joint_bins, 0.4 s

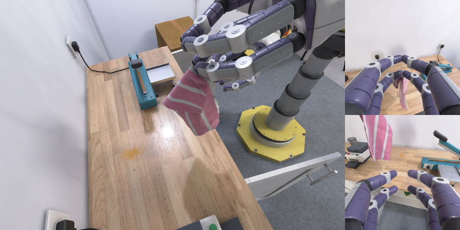R joints 105 28 -98 129 -137 102 18, 719 -146 1022, 85 -14 -50, -17 -99 0, 32, tips 30 -29 234, 29 29 234, -29 29 235, -29 -29 235. L joints 89 18 -58 88 -124 63 -60, 933 -62 1275, 72 -56 -40, -62 -79 0, 0, tips 29 7 235, 29 -11 235, -29 -13 235, -29 12 235. Torso joints 529. Camera 1152 144 1469, -34 -51 -79, -76 64 -8

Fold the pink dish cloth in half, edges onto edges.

128 128 128 128 128 128 128 41 128 128 128 128 128 128 128 128 128 128 128 128 129 128 128 127 129 129 127 0 128 128 128 128 128 128 128 128 128 128 128 128 128
